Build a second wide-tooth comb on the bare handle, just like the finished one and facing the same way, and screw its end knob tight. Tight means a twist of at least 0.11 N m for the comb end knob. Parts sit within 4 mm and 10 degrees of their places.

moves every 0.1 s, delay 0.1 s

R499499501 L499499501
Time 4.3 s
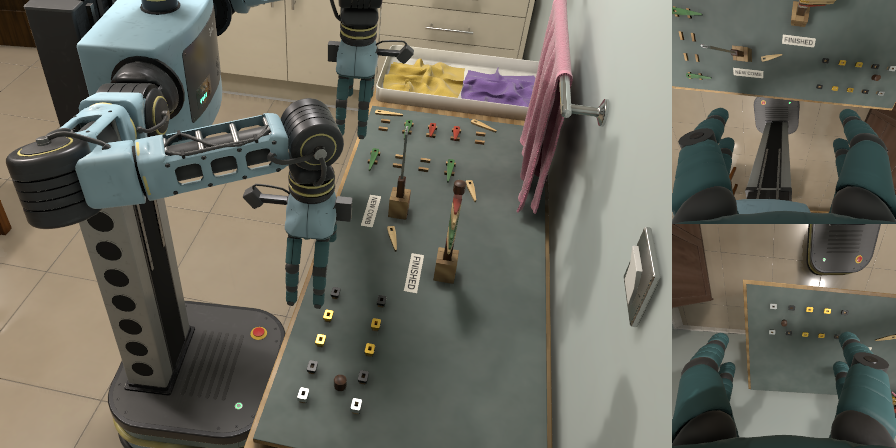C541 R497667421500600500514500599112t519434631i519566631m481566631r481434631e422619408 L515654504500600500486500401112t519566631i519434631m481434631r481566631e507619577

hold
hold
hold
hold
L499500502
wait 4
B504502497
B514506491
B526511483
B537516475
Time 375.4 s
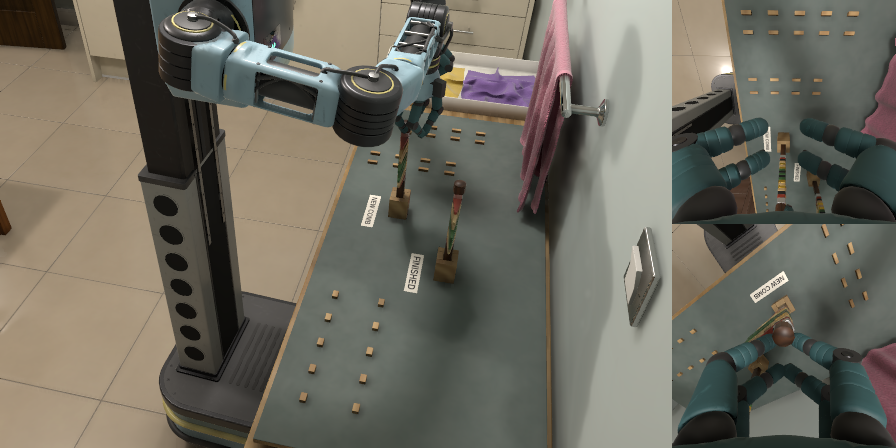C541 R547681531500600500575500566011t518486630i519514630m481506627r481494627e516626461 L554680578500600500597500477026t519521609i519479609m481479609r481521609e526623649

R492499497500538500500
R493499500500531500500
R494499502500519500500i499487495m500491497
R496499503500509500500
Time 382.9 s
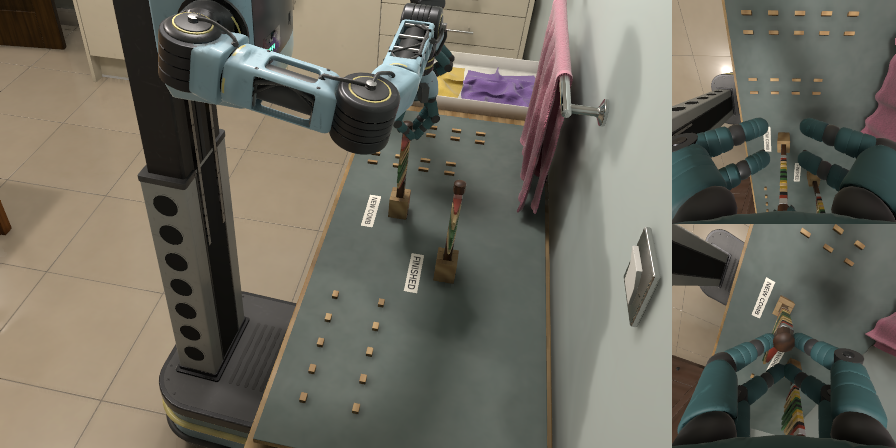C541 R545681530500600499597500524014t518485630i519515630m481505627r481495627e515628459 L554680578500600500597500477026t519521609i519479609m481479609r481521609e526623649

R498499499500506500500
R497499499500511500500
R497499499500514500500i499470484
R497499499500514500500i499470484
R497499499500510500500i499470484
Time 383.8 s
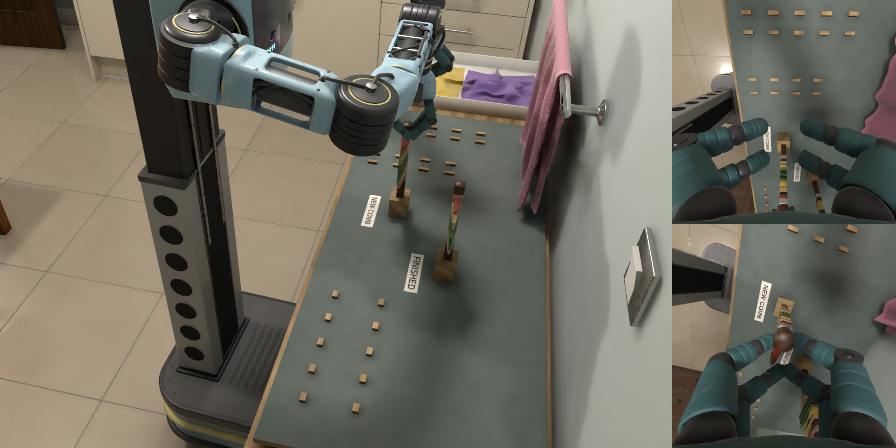C541 R544681530500600499600500507014t518485630i519515630m481505627r481495627e515629459 L554680578500600500597500477026t519521609i519479609m481479609r481521609e526623649

Ri498470484
R499499499501504500500i498470483
R498499499501508500500i498470483
R498499499500512500500i498470483e500498499
R497499499500515500500i498470484
R497499499500513500500i498470484
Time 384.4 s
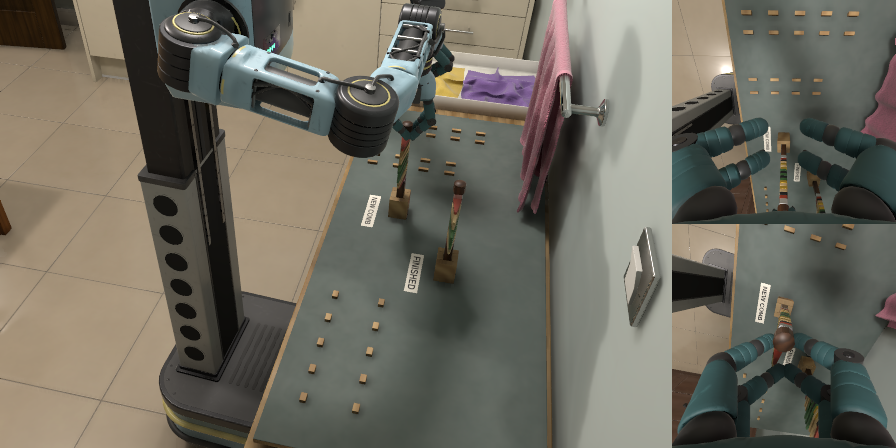C541 R543681529500600500600500500014t518485630i519515630m481505627r481495627e515629459 L554680578500600500597500477026t519521609i519479609m481479609r481521609e526623649

Ri498470483
Rt500519492i498471484
Ri498472484
Ri498472484
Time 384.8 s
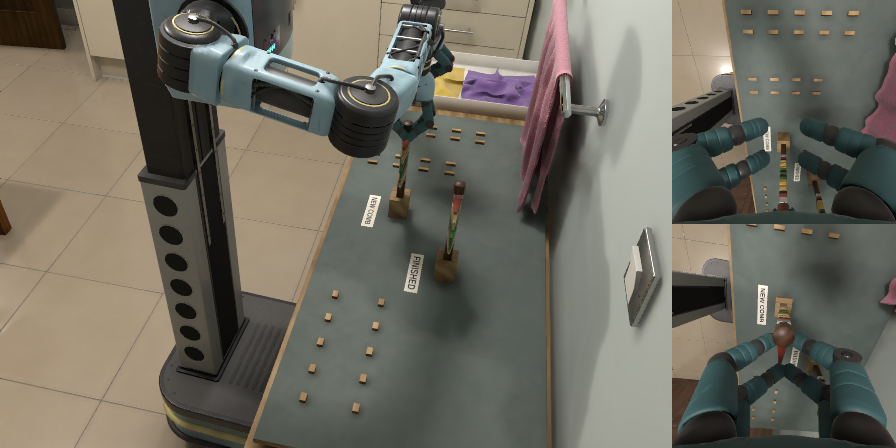C541 R543681529500600500599500489011t519486630i519514630m481505627r481495627e515629458 L554680578500600500597500477026t519521609i519479609m481479609r481521609e526623649

Ri498472484
Rt500514494i498478489m500486492r500514492
Rt500505498i499492497m500495498r500505498
Rt500499500i500501500m500501500r500499500
R499499501500500499500t500497500i500503500m500503500r500497500
Rt500495500i500505500m500505500r500495500
Rt500492500i500509500m500512502r500488502
R498500500500500500500t501491501i500509501m500513503r500487503
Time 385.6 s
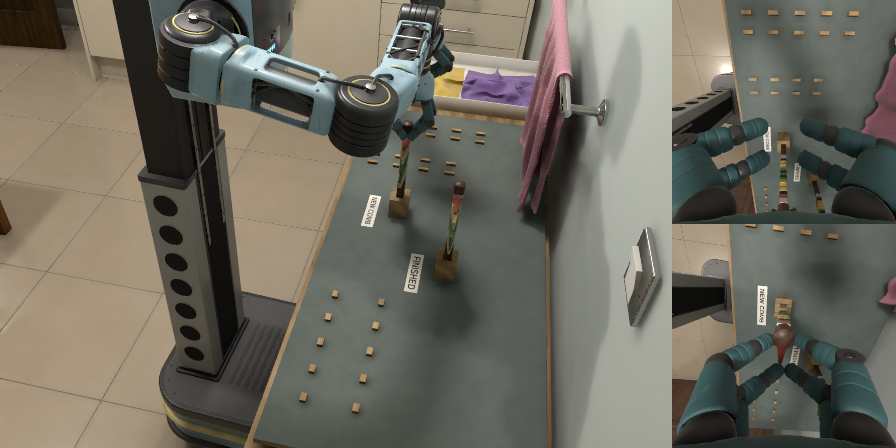C541 R543681529501600499599499488019t518482630i519518630m481508627r481492627e515629458 L554680578500600500597500477026t519521609i519479609m481479609r481521609e525623649

Rt500495501i500504501m500512503r500489503
R498500499500501500500t500499501r500493502
R498500499500507500500t500501500r500495501
R497500500500513500500m500502501
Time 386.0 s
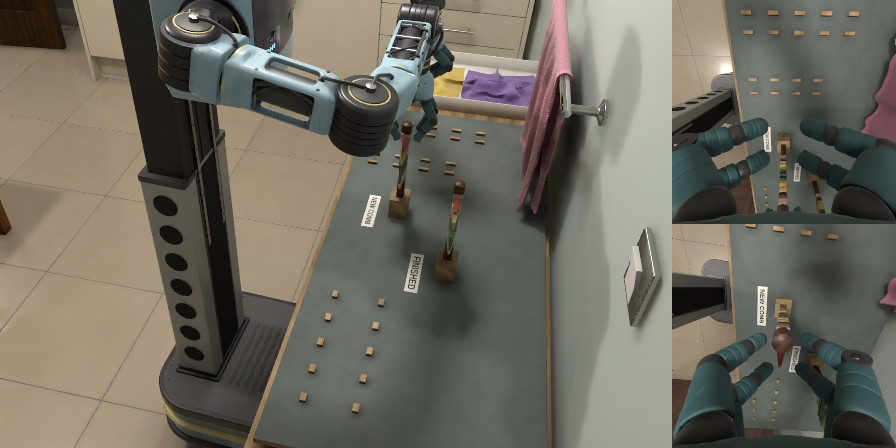C541 R543681530500600499599499488033t518475631i519524631m481521630r481479630e515629459 L554680578500600500597500477026t519521609i519479609m481479609r481521609e526623649

R496500500500518500500
R495499500500519500500m500501500
R496499500500514500500m500501500
hold
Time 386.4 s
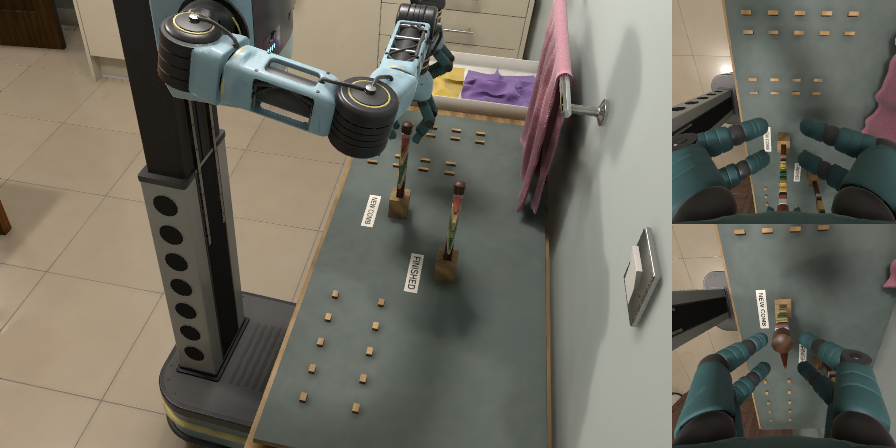C541 R542681530500600499596500471032t519476631i519524631m481523631r481476631e514630459 L554680578500600500597500477026t519521609i519479609m481479609r481521609e526623649

hold
hold
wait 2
Rt500505500i500495500m500495500r500504500
hold
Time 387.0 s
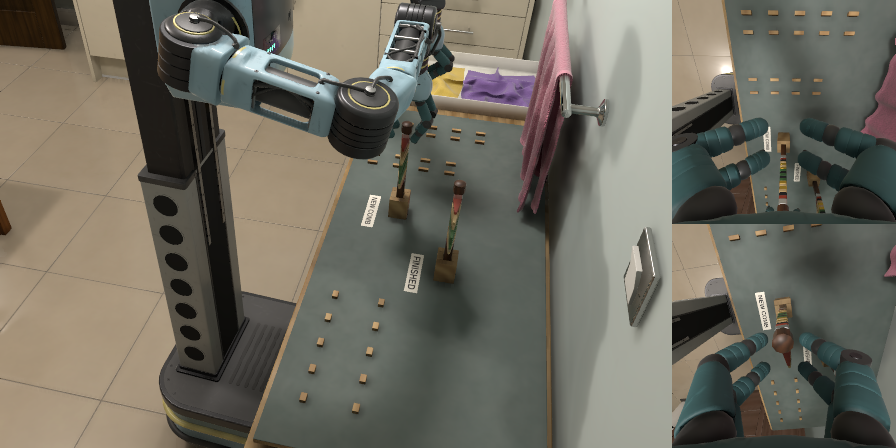C541 R542681530500600499593500465031t519476631i519524631m481524631r481476631e514630459 L554680578500600500597500477026t519521609i519479609m481479609r481521609e526623649

R499500499t500505500i500495500m500495500r500504500
Rt500505500i500495500m500495500r500504500
Rt500505500i500495500m500495500r500504500
Rt500505500i500495500m500495500r500504500
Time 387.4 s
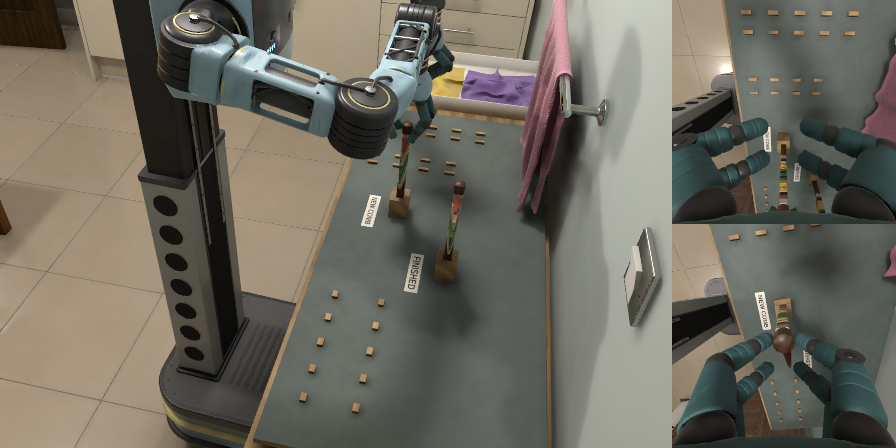C541 R542681530500600499594500465019t519482631i519518631m481518631r481481631e514630459 L554680578500600500597500477026t519521609i519479609m481479609r481521609e526623649

Rt500500499i500499500m500495500r500504500
Rt500499499i500500499m500495500r500504500
Rm500495500r500504500
Rm500495500r500504500
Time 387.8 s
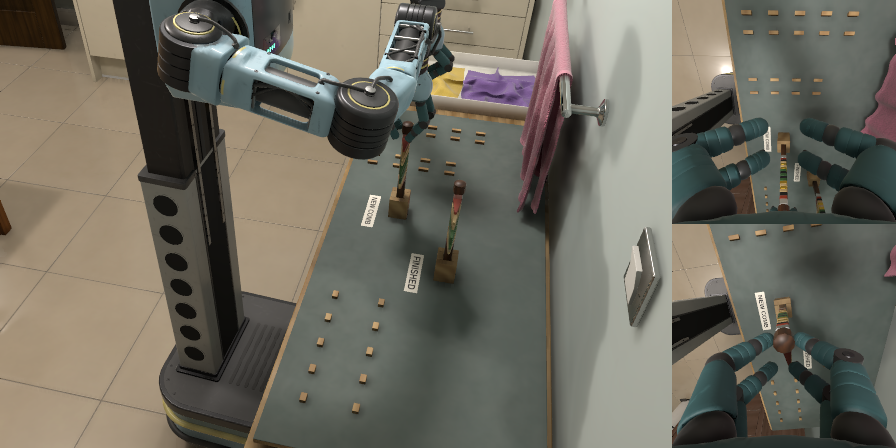C541 R542681530500600499594500465019t519482631i519518631m481512631r481486631e514630459 L554680578500600500597500477026t519521609i519479609m481479609r481521609e526623649

Rm500495500r500504500
Rt500499500m500495500r500504500
Rm500495500r500504500
R498499499501502500500m500497500r500504500
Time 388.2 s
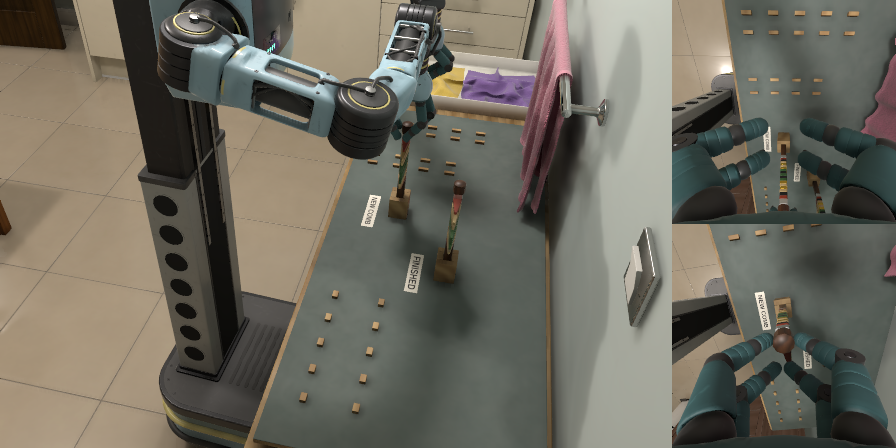C541 R542681530500600499594500465020t519482631i519518631m481507631r481490631e514630459 L554680578500600500597500477026t519521609i519479609m481479609r481521609e526623649

R497499500501505500500r500504500
R497499500500508499500t500506498i500491497m500490495r500509496
R497500500500510499500t500518492i500473487m500473482r500526484
R497500500500508500500t500501500i500497500m500495498r500504499
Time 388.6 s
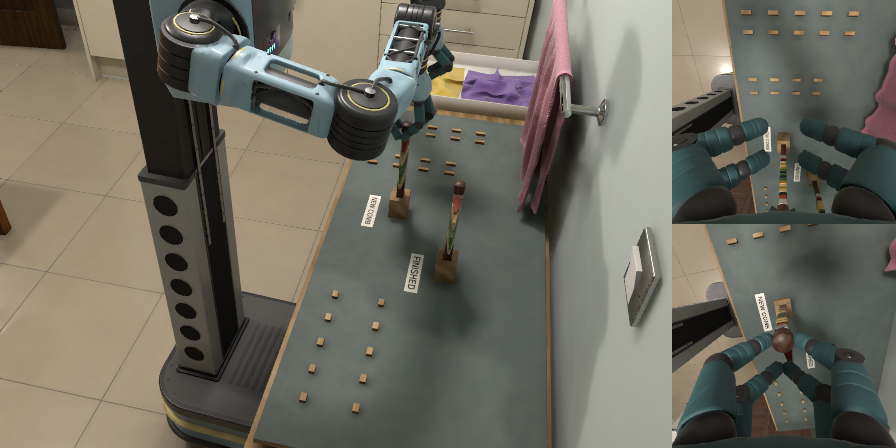C541 R542681530500600500591499459017t519483630i519516630m481505631r481493631e514630458 L554680578500600500597500477026t519521609i519479609m481479609r481521609e526623649

R497499500500505500500t500512495i500481491m500479487r500521488
R498499499t500523489i500465479m500465473r500535474
Rt500529483i500458469m500459462r500542463
Rr500541464
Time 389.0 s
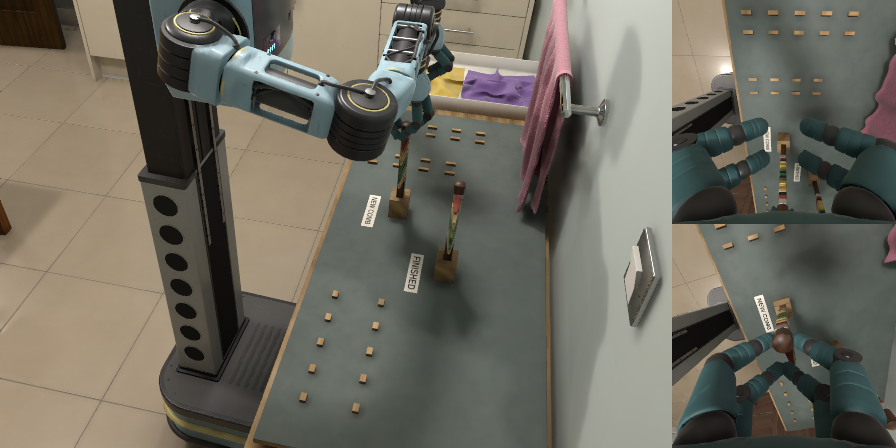C541 R541681530500600499589499454014t519484630i519514630m481503630r481494630e514631459 L554680578500600500597500477026t519521609i519479609m481479609r481521609e526623649

hold
hold
R498499500500503500500
R498499500500506500500
R497499500500508500500
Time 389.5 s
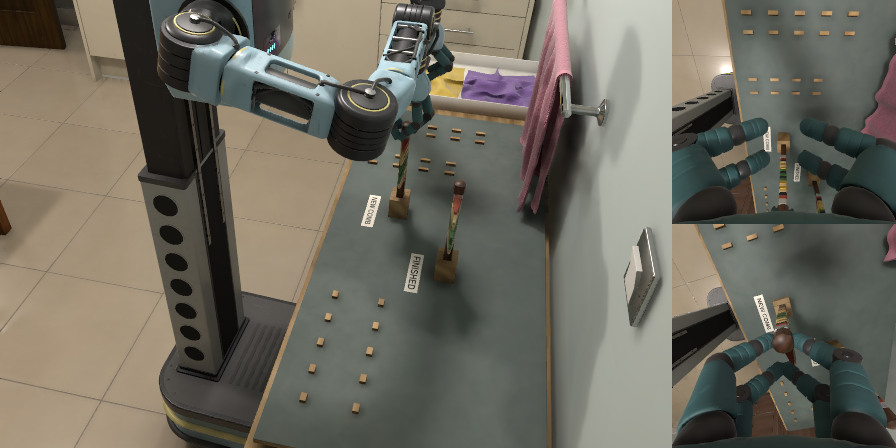C541 R541681530500600499588499452013t518485629i519514630m481503630r481494630e514631459 L554680578500600500597500477026t519521609i519479609m481479609r481521609e526623649

R497499500501508500500
R497499499501506500500
R498499499
hold
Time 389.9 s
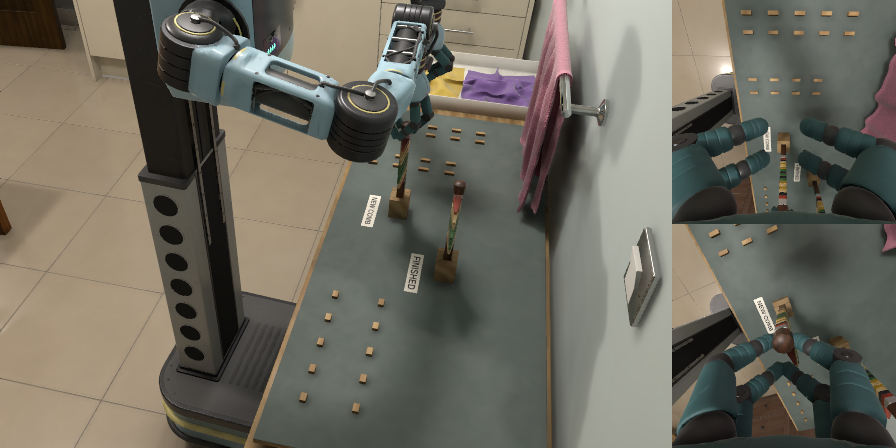C541 R541681530500600500584499445013t518485629i519514630m481503630r481494630e514631459 L554680578500600500597500477026t519521609i519479609m481479609r481521609e526623649

hold
R498499500500503500500
R498499500500505500500
R498499500500507500500
R498499500500507500500
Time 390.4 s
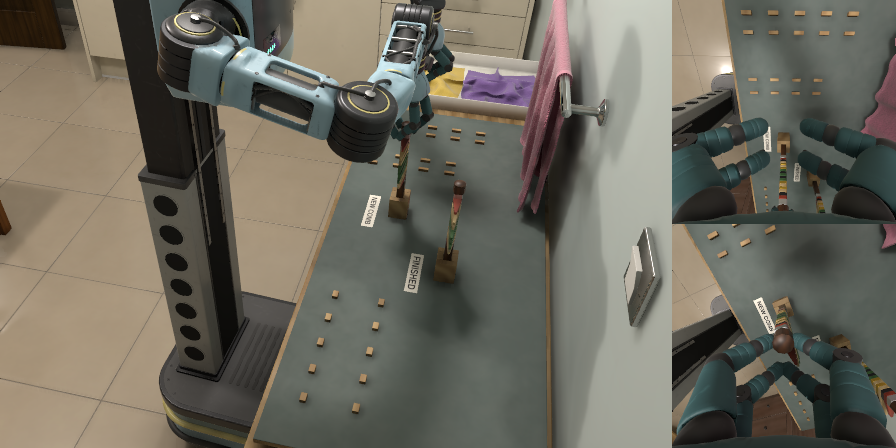C541 R541681530500600499582499443013t518485629i519514630m481503630r481494630e514631459 L554680578500600500597500477026t519521609i519479609m481479609r481521609e526623649

hold
R498499500500503500500
hold
R498499499
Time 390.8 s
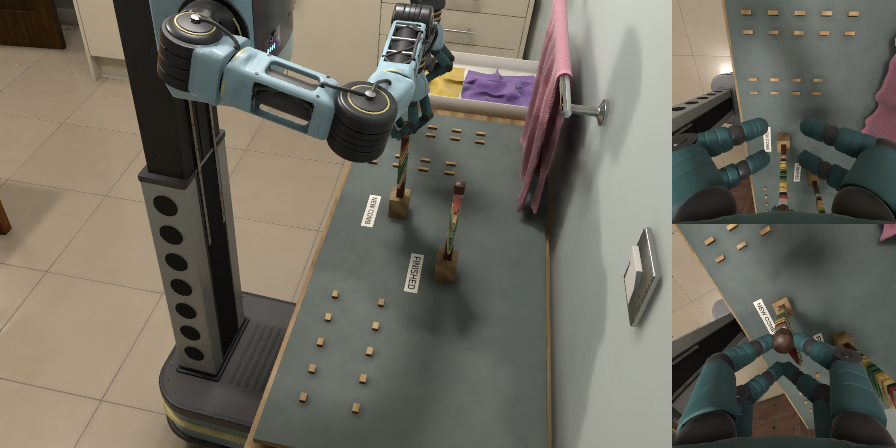C541 R540681530500600499579499438013t518485629i519514630m481503630r481494630e514632459 L554680578500600500597500477026t519521609i519479609m481479609r481521609e526623649

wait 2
R498499499501503500500
R497499500501506500500t501527485i499459468
R497499500500508500500e501498500
R498499500500507500500
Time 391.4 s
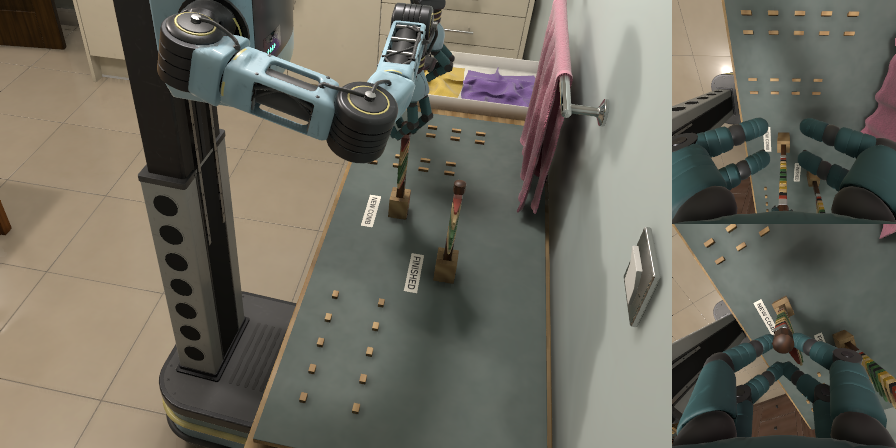C541 R540681531500600500577500436013t518485629i519514630m481503630r481494630e514632459 L554680578500600500597500477026t519521609i519479609m481479609r481521609e526623649

R498499500500505500500
hold
hold
hold
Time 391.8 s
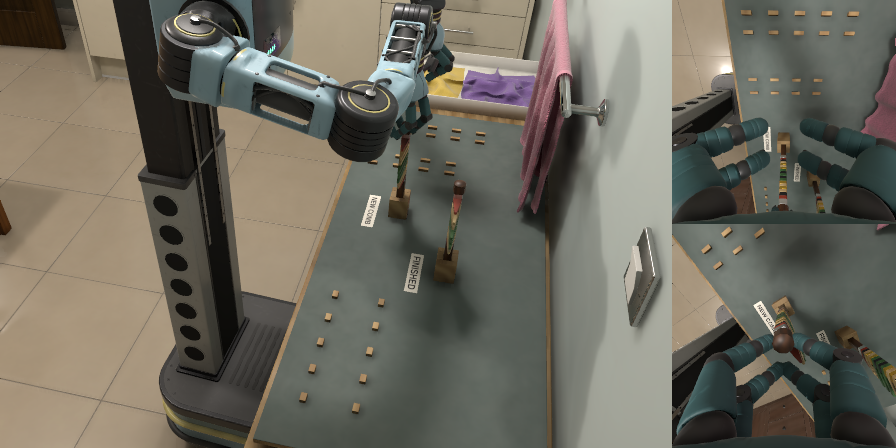C541 R540681531500600499573499432013t518485629i519514630m481503630r481494630e514631459 L554680578500600500597500477026t519521609i519479609m481479609r481521609e526624649

Rt501521490i499466478m500467474r500533475
Rt500507498i500487495m500487494r500513494
Rt500499500i500501500m500501500r500499500
Rt500497500i500503500m500503500r500497500
Rt500495500i500504500m500505500r500495500
Rt501482501i500516500m500524500r500479500
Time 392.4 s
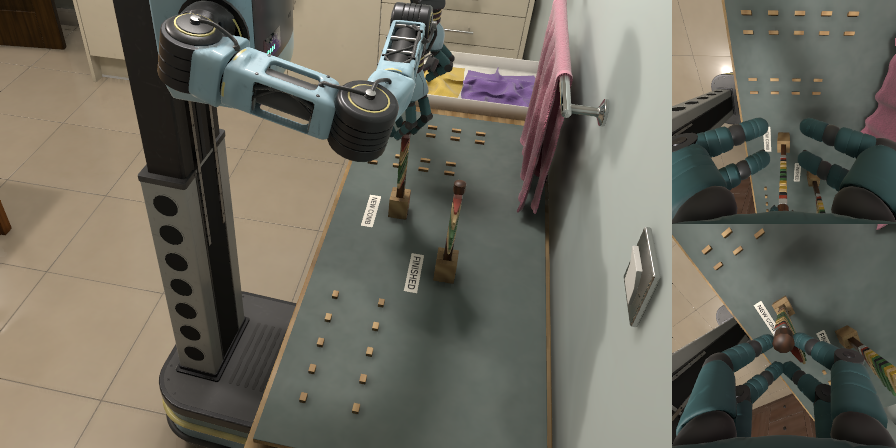C541 R540681531500600499573500431018t517482630i519517631m481506631r481492631e514631459 L554680578500600500597500477026t519521609i519479609m481479609r481521609e526623649

Rt501484501i500517500r500479500
Rt501492501i500510500m500519500
Rt500501500m500509499
Ri500499500
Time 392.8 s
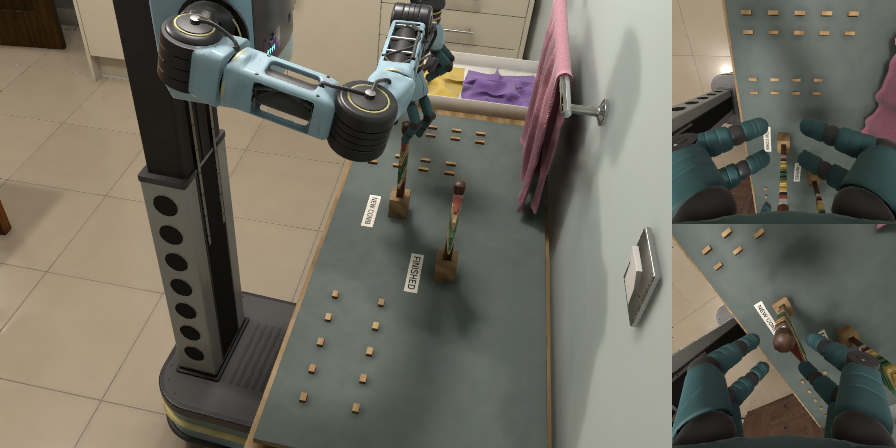C541 R540681531500600499572500431048t518467631i519532631m481527632r481473631e514631459 L554680578500600500597500477026t519521609i519479609m481479609r481521609e526624649

R499498499t500501500
R499493499
R499486500
R499479500
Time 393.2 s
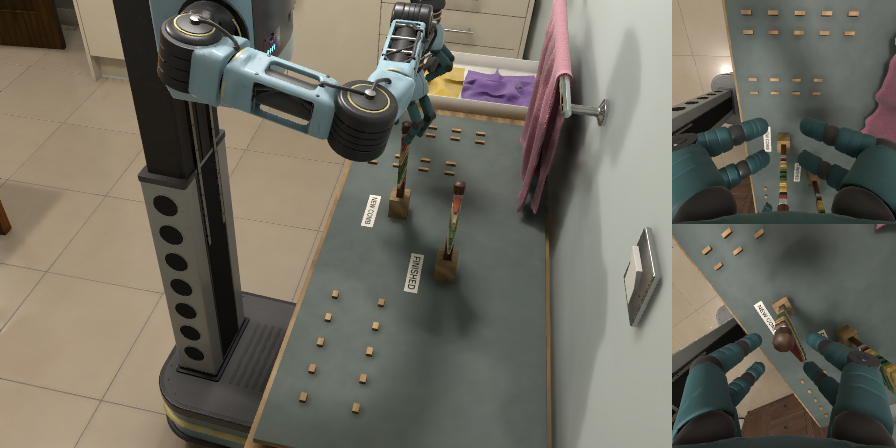C541 R540681531500600499572500431045t518469631i519531631m481530631r481470631e514631459 L554680578500600500597500477026t519521609i519479609m481479609r481521609e526624649

R498473499
R496473495500498500500
R494477491500496500500
R491484485500491500500
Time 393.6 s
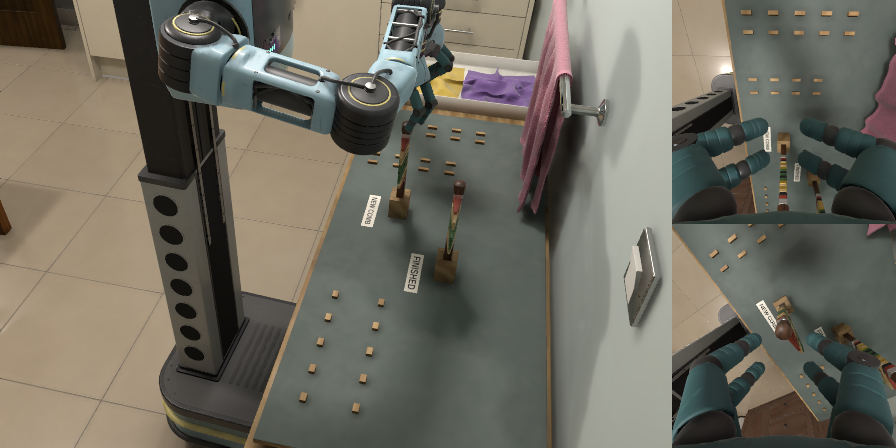C541 R540673531500600500573500431045t518469631i519531631m481530631r481470631e515628459 L554680578500600500597500477026t519521609i519479609m481479609r481521609e526624649

R488489480500488500500
R486493477500485500500
R485496476500484500500
R484498476499484500500
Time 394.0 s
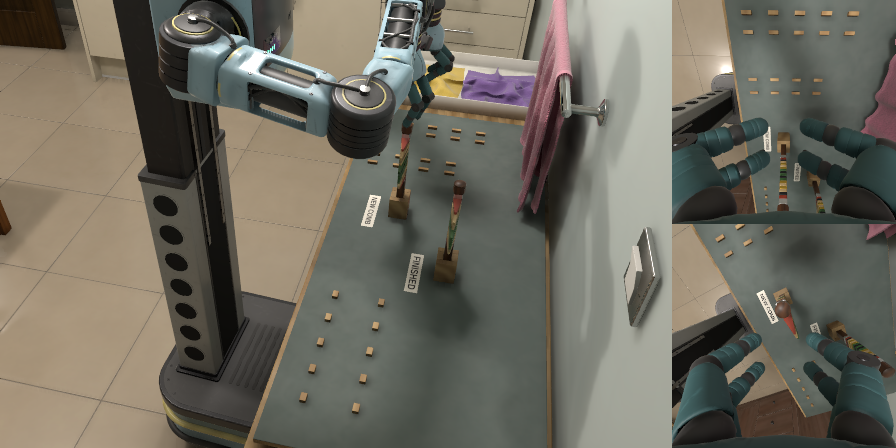C541 R537668525501600500581499441045t518469631i519531631m481530631r481470631e513626453 L554680578500600500597500477026t519521609i519479609m481479609r481521609e526624649

R484498476499484501500
R484497476499484501500
R485497475500484501500
R485497474500484500500e485496477
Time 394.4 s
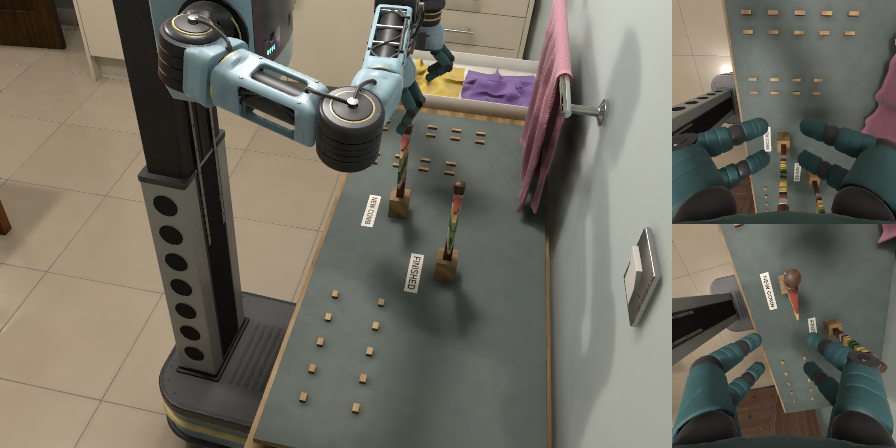C541 R531667517501600500591499458045t518469631i519531631m481530631r481470631e509626445 L554680578500600500597500477026t519521609i519479609m481479609r481521609e525623649

R484498474500484500500
R484498474499484500500
R484498475499484501500
R485497475499484501500
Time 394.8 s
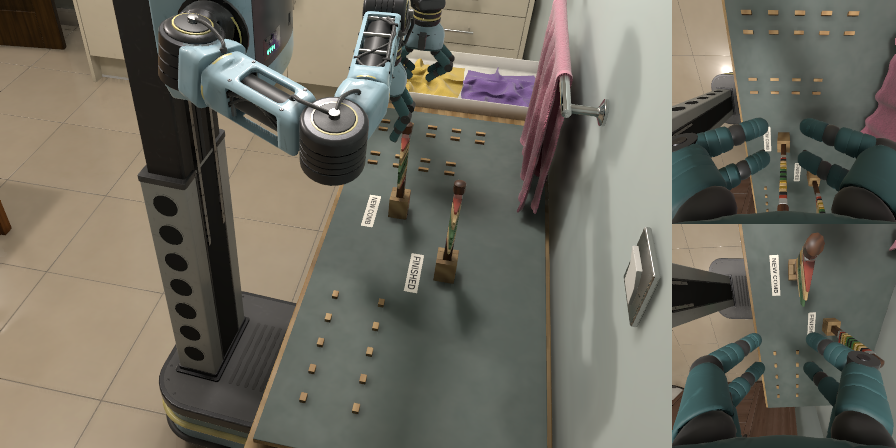C541 R526667508501600500597499476045t518469631i519531631m481530631r481470631e503626437 L554680578500600500597500477026t519521609i519479609m481479609r481521609e525623649

R485497476500485501500
R486497478500486500500
R487498481500488500500
R490498486499490501500
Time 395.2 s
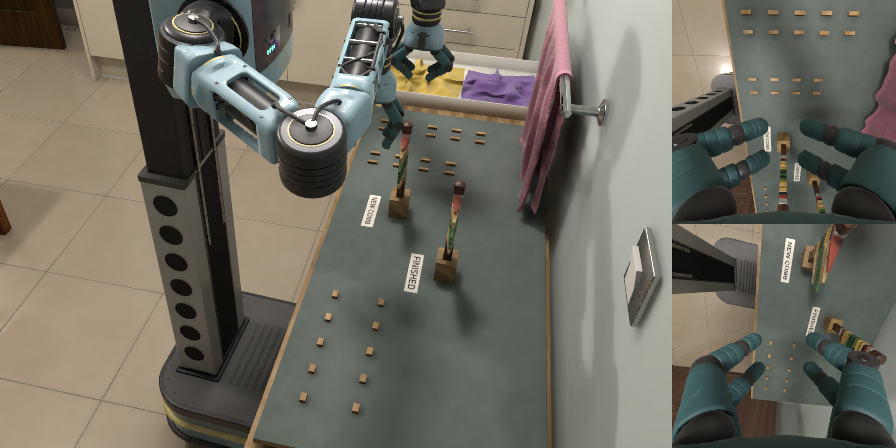C541 R521666500501600500600499494045t518469631i519531631m481530631r481470631e496625430 L554680578500600500597500477026t519521609i519479609m481479609r481521609e525623649

R493498490499493501500
hold
R498499497
hold
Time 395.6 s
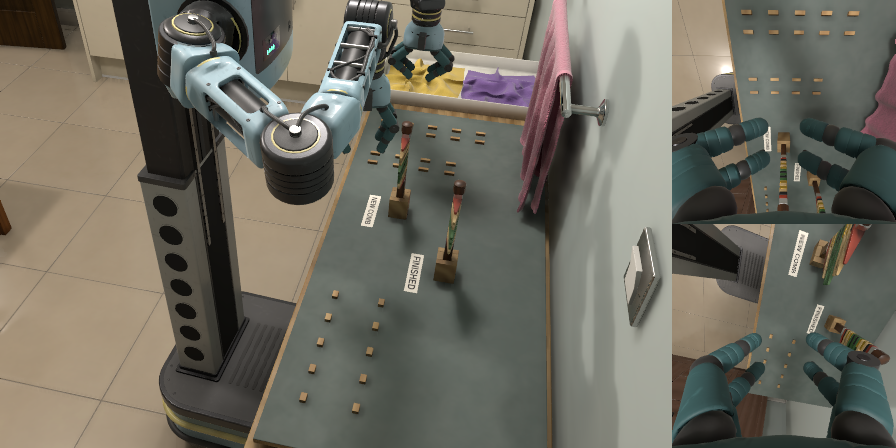C541 R519665496500600500600500504045t518469631i519531631m481530631r481470631e492625427 L554680578500600500597500477026t519521609i519479609m481479609r481521609e526623649

hold
hold
hold
hold
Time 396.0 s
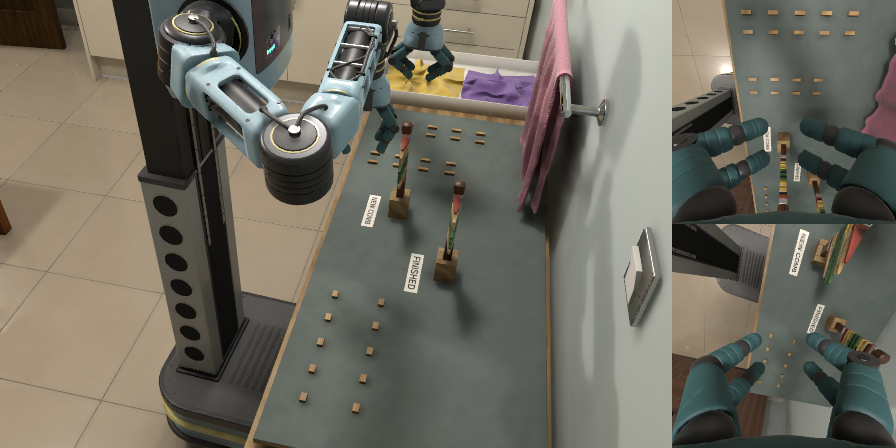C541 R519665496500600499600500504045t518469631i519531631m481530631r481470631e492625426 L554680578500600500597500477026t519521609i519479609m481479609r481521609e526623649

hold
hold
hold
hold
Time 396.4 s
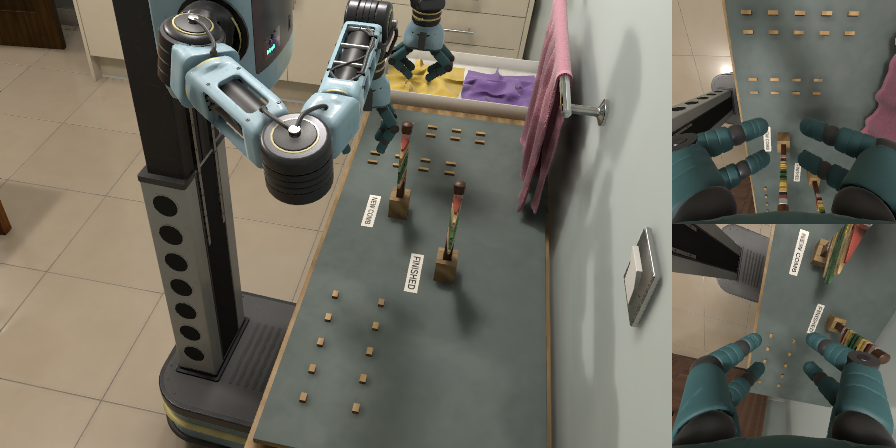C541 R519665496500600499600500504045t518469631i519531631m481530631r481470631e492625426 L554680578500600500597500477026t519521609i519479609m481479609r481521609e526623649

done
